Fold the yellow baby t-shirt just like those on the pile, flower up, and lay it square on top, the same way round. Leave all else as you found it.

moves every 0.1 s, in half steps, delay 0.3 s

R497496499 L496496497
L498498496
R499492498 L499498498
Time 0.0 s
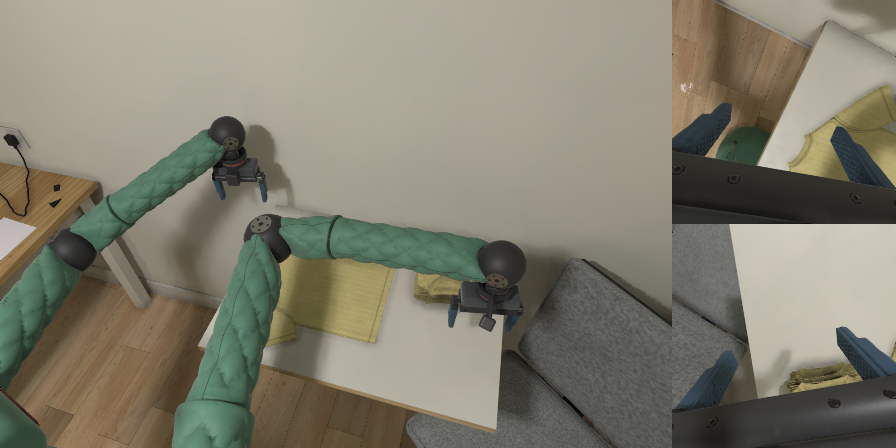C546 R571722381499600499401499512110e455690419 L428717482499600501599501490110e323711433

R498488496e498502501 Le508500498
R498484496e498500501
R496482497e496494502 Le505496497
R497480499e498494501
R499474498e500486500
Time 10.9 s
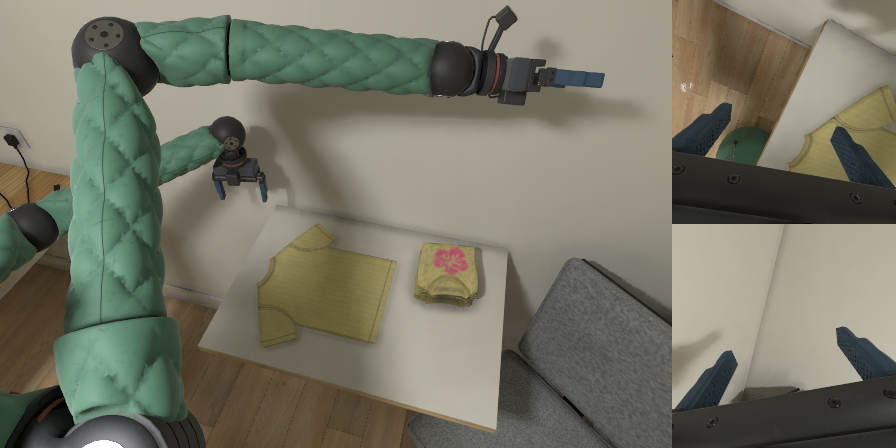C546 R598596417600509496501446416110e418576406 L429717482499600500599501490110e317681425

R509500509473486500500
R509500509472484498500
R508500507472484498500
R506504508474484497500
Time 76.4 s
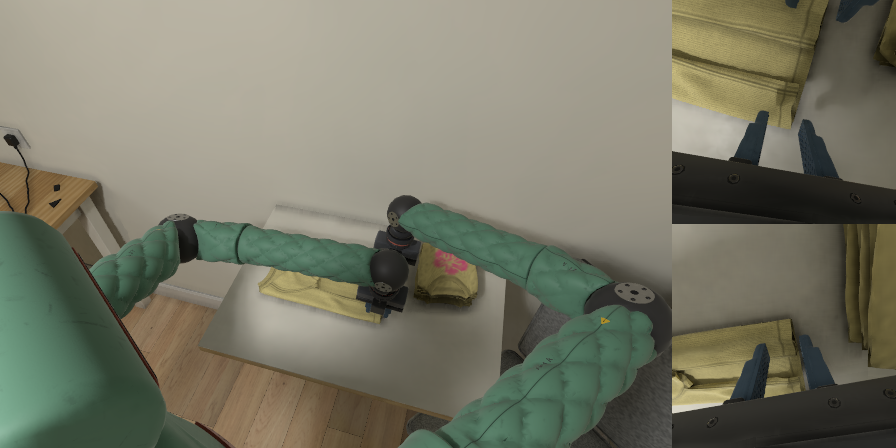C546 R527746432487599490595510470034e603652339 L518745405494598517595511472034e398696426

R495510498 L496512502500500496500
R495508498 L497510499
R496508497 L496508497
R497506499 L499504498
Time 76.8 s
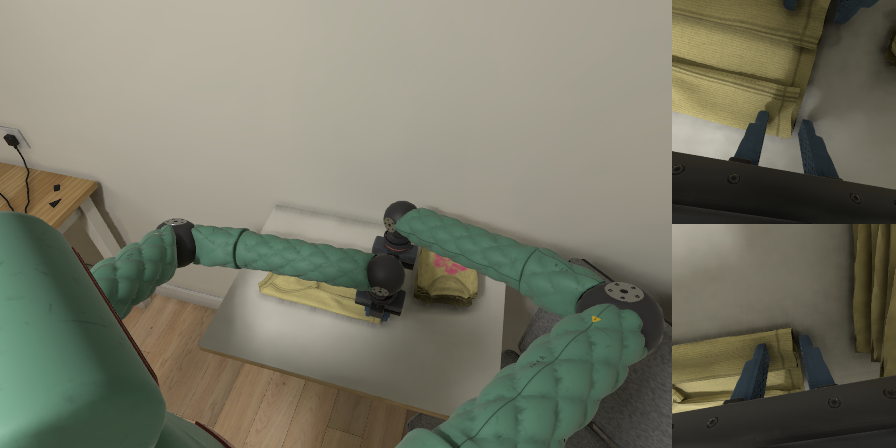C546 R526750432489599490595507471034e602653341 L518750406496599516595509471034e396698425

R499504498 L499502498
R497502499
hold
hold
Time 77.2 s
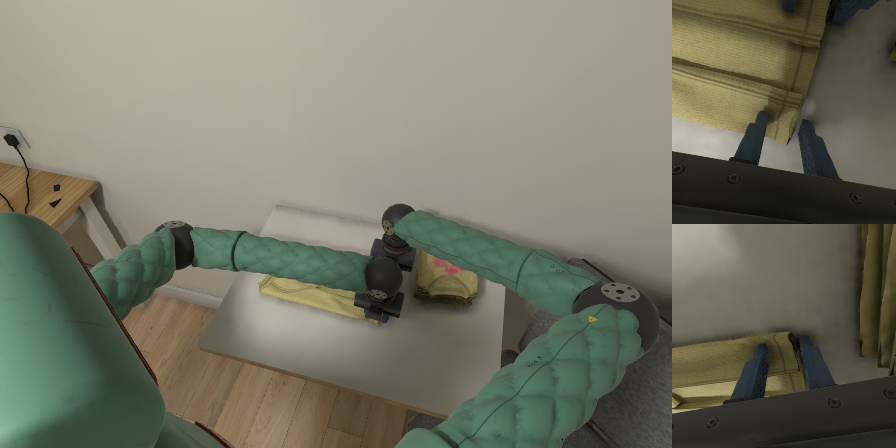C546 R526752432489599490595507471034e601654341 L518752406497599516596508472035e396699425

R496502500500500500495 L496502500500500500495
R494502501500500500491 L494502501499500503491
R491502500501500502500 L494502501500500504500
R493502499500500504496 L493500499502500504495
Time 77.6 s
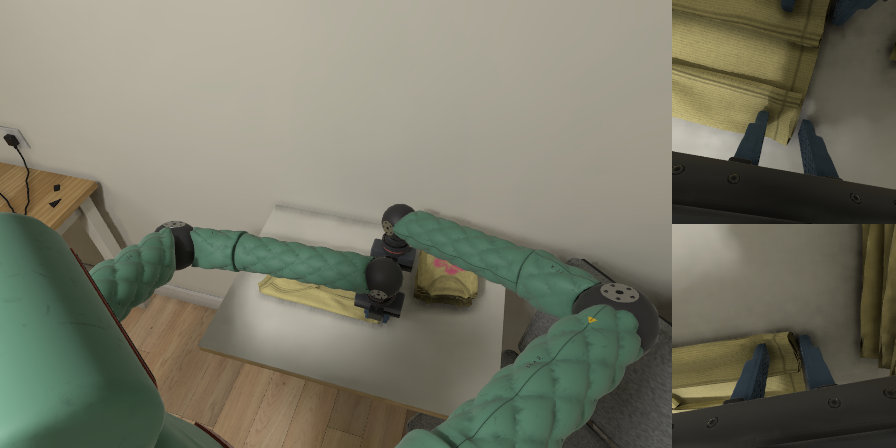C546 R526752432489599490595508471033e601655341 L518752406497599517596508472035e396699425

R495502498500500504500 L493500499502500504500
R496502500502500504495e494510505 L494500501502500504496
R493502499503500505500e496508502 L494500501503500505500
R493502499502500508496 L491500500502500508495
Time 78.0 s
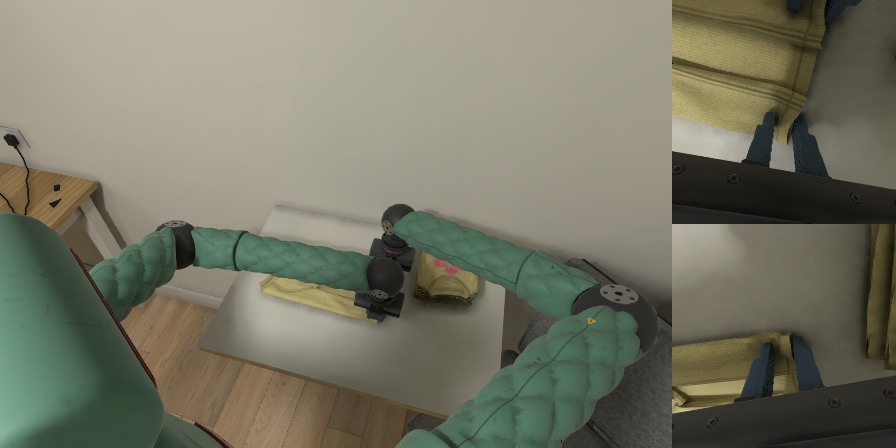C546 R525752432486599490595510471021e601655340 L517752406494598517595511472021e397699425

R493502499503500510500 L491500500503500510500
R494502501503500510496 L492500502504500512497
R491502500502500508500 L492500502503500510500
R491502500 L492500502
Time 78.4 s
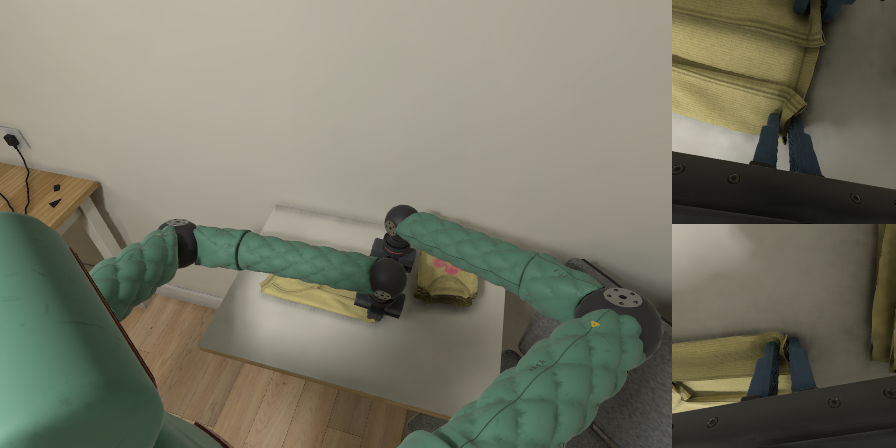C546 R524752432481598492594516471013e602656339 L516752406489598519595516472012e399698425

R491502500501500502500
hold
hold
R496502500501500502497 L496500500501500502497
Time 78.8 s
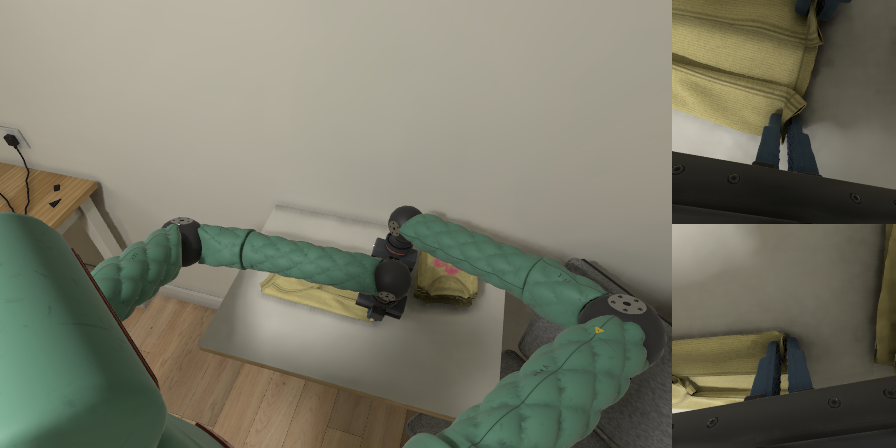C546 R523752433477597493594520471009e603657338 L515752407485597519594520472010e400697425

L493500499
hold
R496502500500500500500
R497502499500500500503
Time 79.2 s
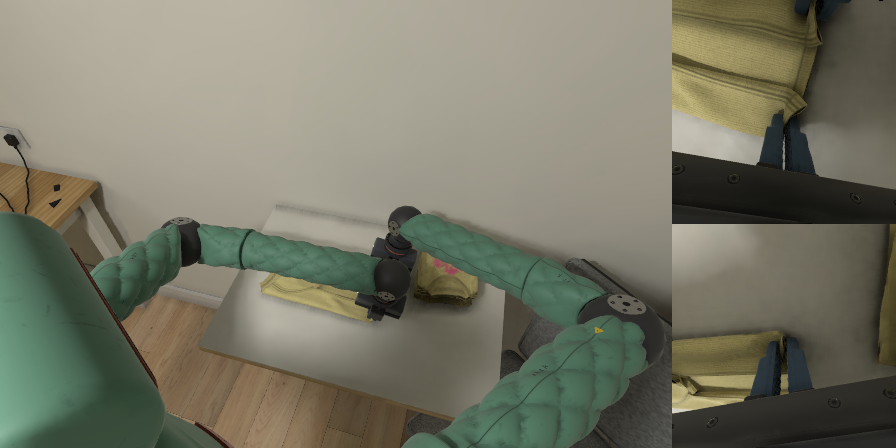C546 R523752433477597493594520471008e603657338 L515752407484597520594521472005e400697425

R497502499500500500495
hold
hold
hold
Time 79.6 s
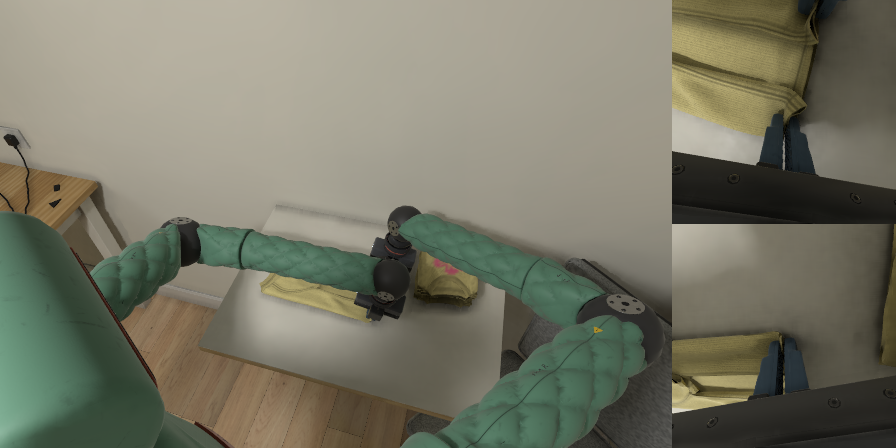C546 R523752433477597493594521471004e603658338 L515752407484597520594521472005e400697425

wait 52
R496492497498500496500 L496490500501500497500
R495482498497500495500 L492480502500500496500e490492507
R491474500499500494500 L490474503499500494500e487488509
R487472502499500494500 L489472501499500494500
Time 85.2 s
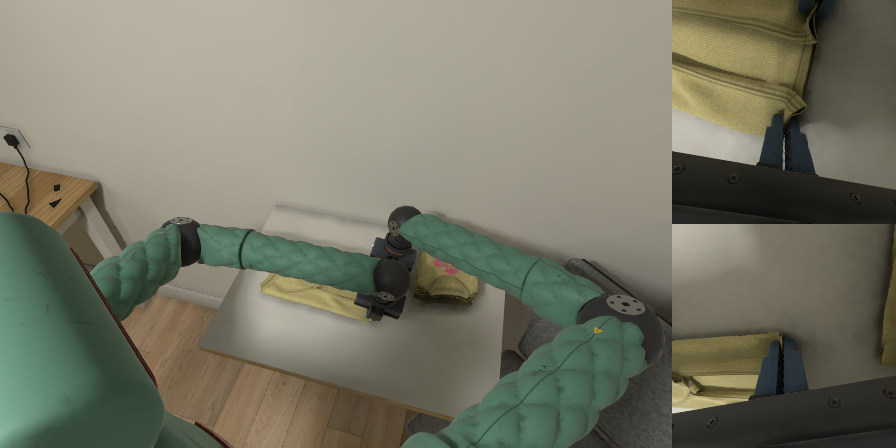C546 R523752433477597493594520471003e603657338 L514751407484597520594521472005e400697426

R487468502497500495500 L489472501497500495500
R486468503496500493500 L487472502496500493500
R485470505498500492500 L486472503498500492500
R485472505498500492500e479484530 L483470506499500494500
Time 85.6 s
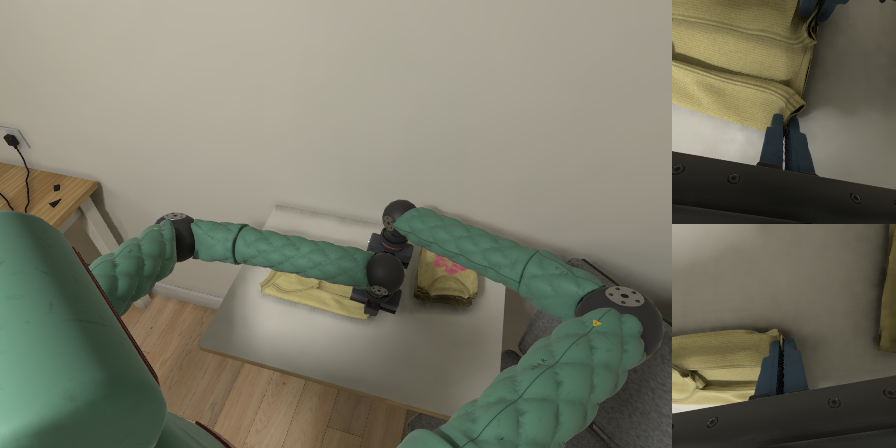C546 R521746433481598492594516471003e602654340 L513746408489598519595517472004e396694427

R483470506496500493500 L481470507499500494500
R480468505496500493500 L480470505498500492500
R476470505498500492500 L477470507498500492500
R476470505498500492500 L474470506496500493500
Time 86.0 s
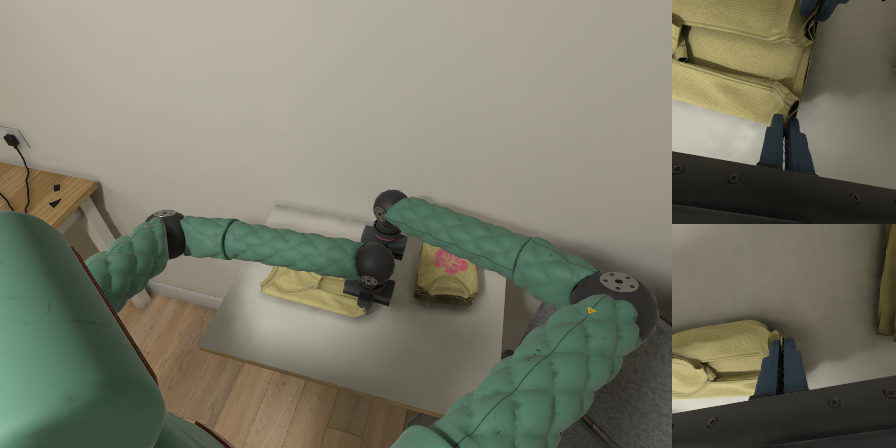C546 R518740435486599490595510471003e599649344 L510740409494598518595511472004e390693429

R474472506498500492500 L471472505496500493500
R470474508496500493500 L471472505498500492500
R469472509496500491500 L470472508498500492500
R467472510497500490500e462484541 L466474508498500492500e454490503
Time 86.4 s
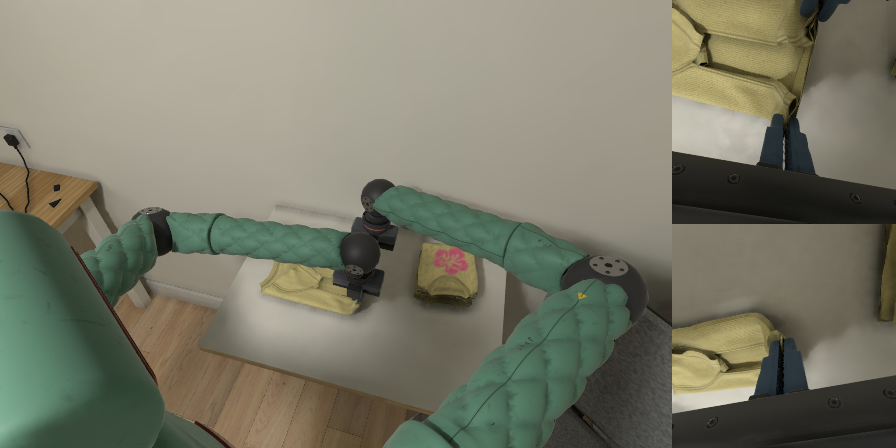C546 R513735436491599489595505470003e596646349 L505734410499599516596505471004e382692429

R465476511497500490500e462484541 L464478509498500492500e452490502
R462478510497500490500 L465478511498500492500e448494499
R461478511497500490500 L462482510496500493500e447496497
R461480511498500492500 L460484509496500491500
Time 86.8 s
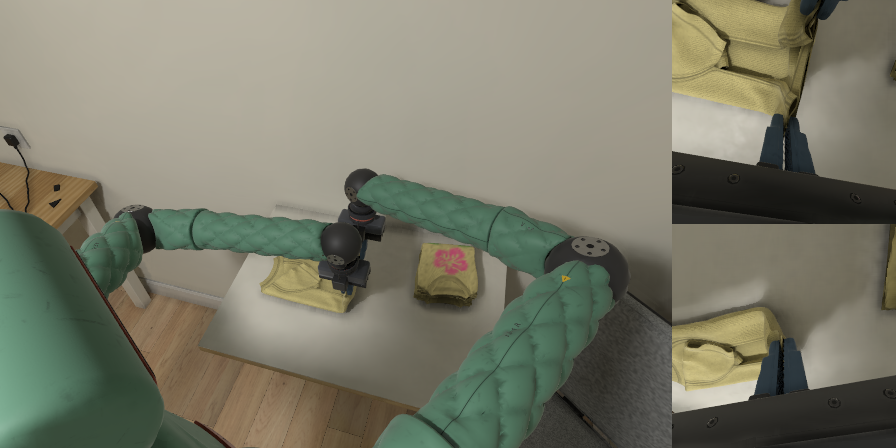C546 R506730439498599486595498470003e590641356 L498729412506599515596499471004e372689430

R461486511498500492500 L461484511497500490500
R461488511497500490500 L461484512498500492500
R461490511497500490500 L461488511498500492500
R461492511498500492500 L459490511497500490500
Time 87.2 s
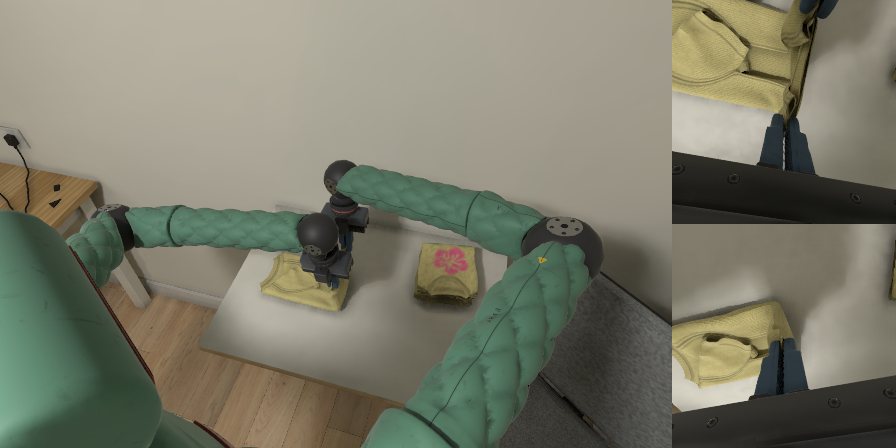C546 R498726441504599484595491470003e582638364 L489726415512598512595492472004e359688429

R459494511498500492500e444500541 L458494510496500491500
R458496510497500490500 L462498508496500493500
R461498511497500490500 L461502511498500492500
R461504511498500492500 L461506511498500492500
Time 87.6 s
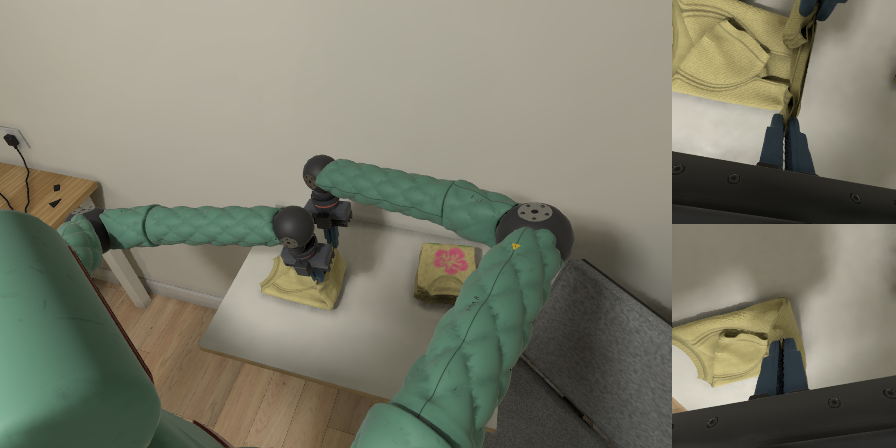C546 R489725444510598482594485471003e572637371 L480724418519598510595485472004e346687426

R461504512498500492500 L462506510498500492500
R463506512497500490500 L463506512498500492500
R463508512497500490500e438506533 L462508510497500490500
R464510509498500492500 L463510507496500491500
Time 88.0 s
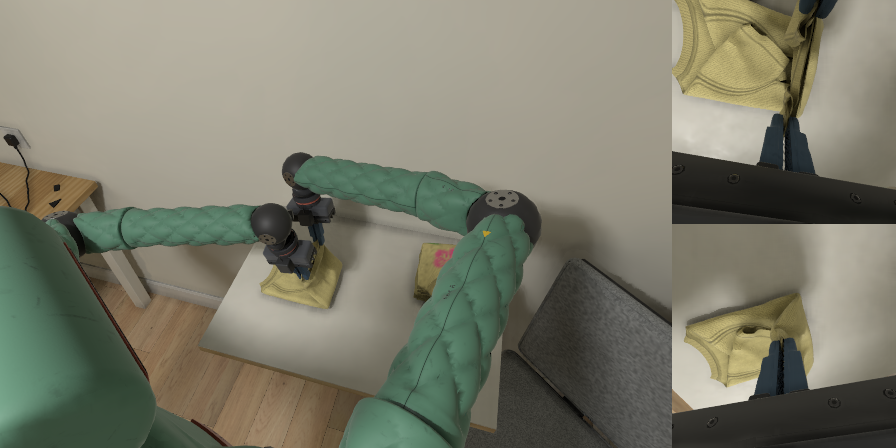C546 R480726447517597480593478471003e562637377 L472726421525597509594479472004e333686421

R466510508498500492500 L466512508496500493500
R470514506498498492500 L469514509498500492500e454492480
R472516507498500492500 L470518508498500492500
R474518506498500492500 L472516507498500492500
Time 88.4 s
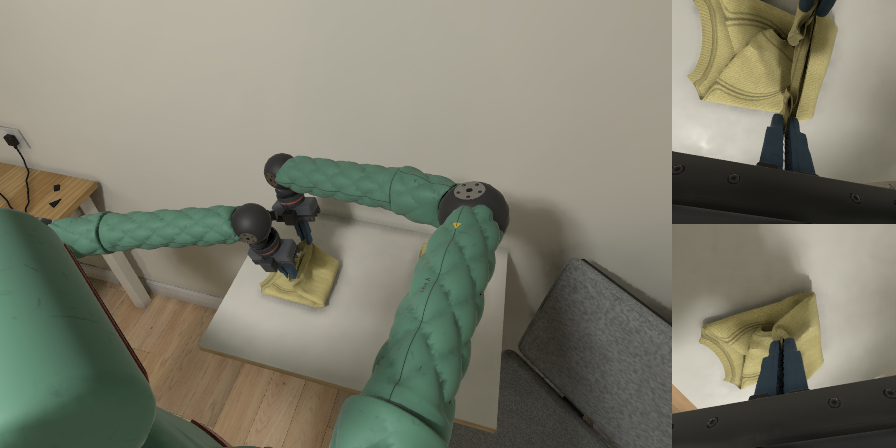C546 R472728450523595478591471471003e551638383 L464728423531595506592472473004e321685416

R477518507498500492500 L476518505498500492500
R476520505498500492500 L478520504496500493500
R480520505498500492500 L480520505496500493500
R482522504498500492500e447518515 L480522505498500492500
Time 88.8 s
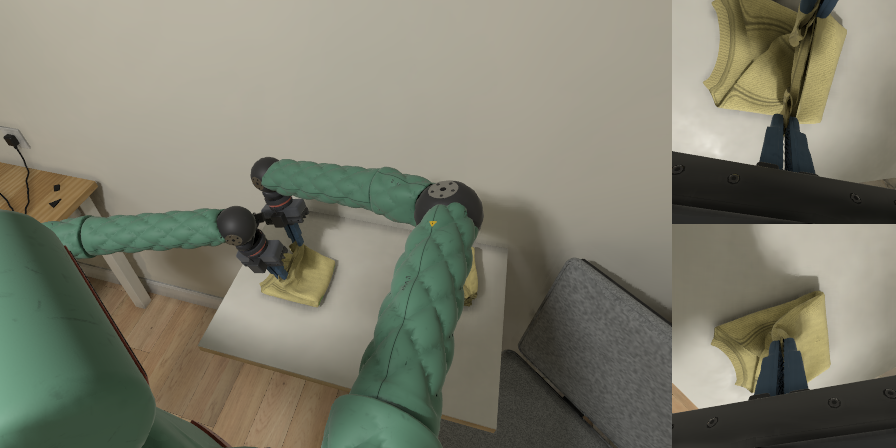C546 R466733452528593476590466472003e542641387 L457733425536593505590466473004e312684411

R484522504498500492500 L484522504499500494500
R486520503501498493500 L484520504499500494500
R489522501499498494500 L487522502497500495500
R492520502499500494500 L490520503497500495500
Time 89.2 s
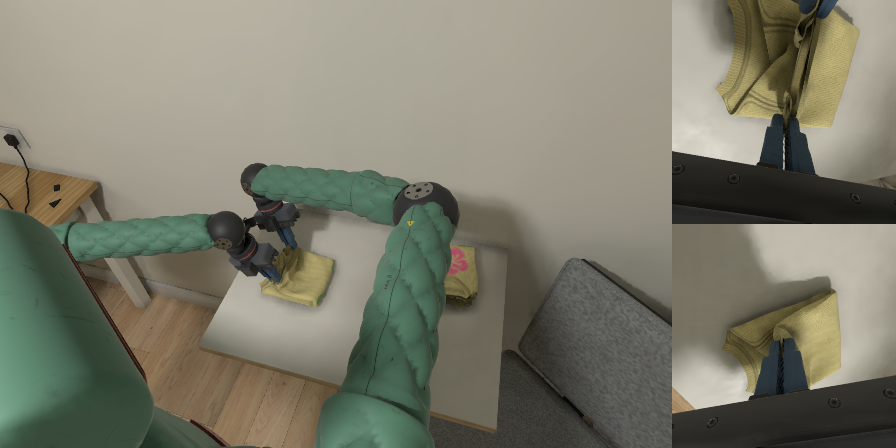C546 R462738453534591475587460473003e533643390 L453738427541591503588461474004e305683407

R492518502499500494500 L492520502499500494500
R492516502499500494500 L494518501499500494500
R493516499499500494500 L496518500497500495500
R496516497499500494500 L495518498497500495500
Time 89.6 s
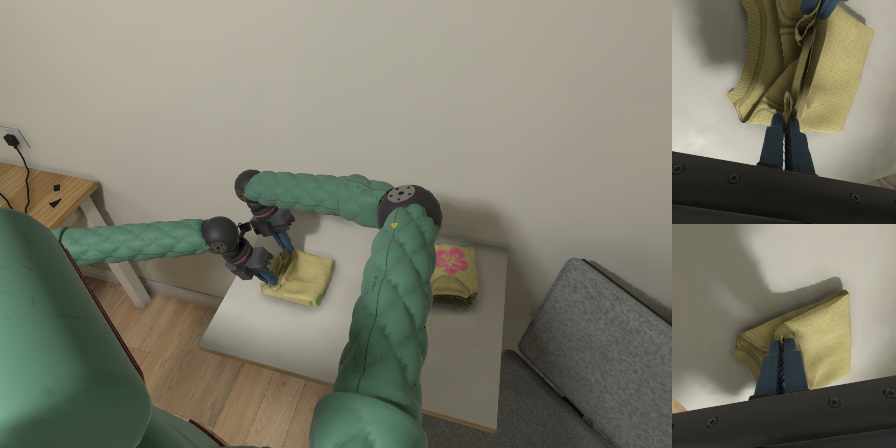C546 R459743454538589474586456473003e528647391 L451743428545589502586456474004e302684403

R498510496
L501500497
hold
hold
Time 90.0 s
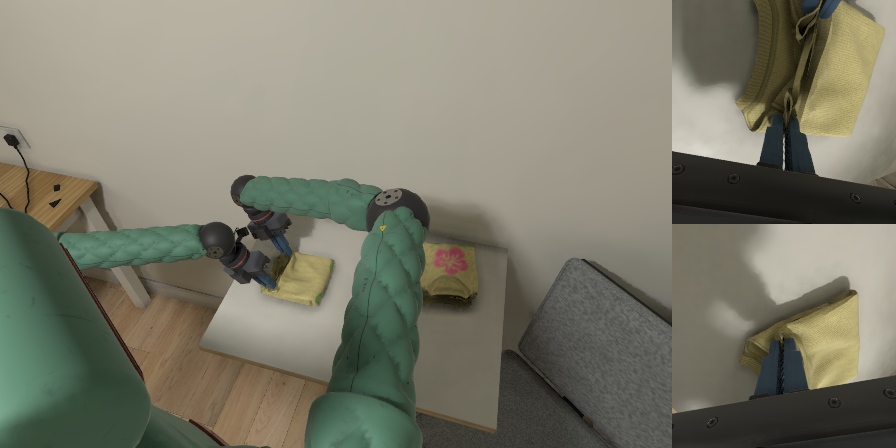C546 R458747454541587473584452474003e524649392 L449747428549587500585453475004e300685401

hold
hold
R501496497
R503496496 L503498496
hold
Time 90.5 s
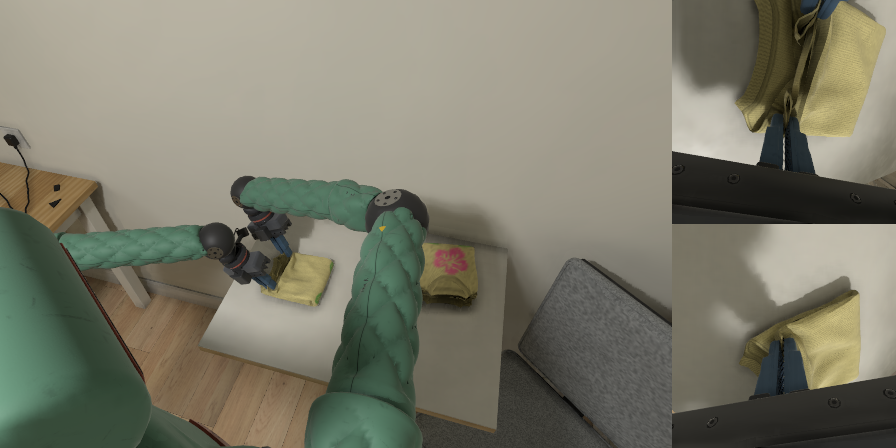C546 R458747454541587474584452474003e524649392 L449747428549587501585453475004e300685401

L503496496
hold
hold
R504498496503500505500 L504498496503500505500
R506498495504500512500 L506496495504500512500
